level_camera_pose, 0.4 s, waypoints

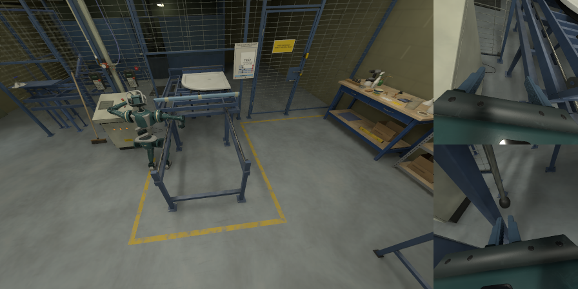R -714 1521 2200, -45 53 72, 85 1 53, 11. L -1302 1042 2195, 3 57 82, 100 -2 -3, 85. Base. Camera 2012, -2 67 74, 100 3 0
R321880800455553572585501553011 L174760799503557582600498497085 B500500500

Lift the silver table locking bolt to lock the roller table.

R314903813455553572585501553011
